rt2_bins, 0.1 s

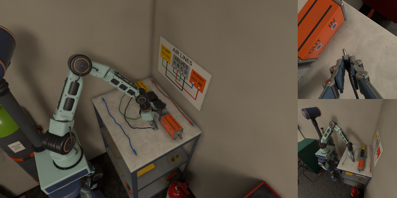R 546 -20 951, 24 -20 -95, -62 -78 0, 13. Base. Camera 132 -599 1947, 37 59 -72, 86 -51 2

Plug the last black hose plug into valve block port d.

0 128 140 129 129 129 148 255 128 128 128
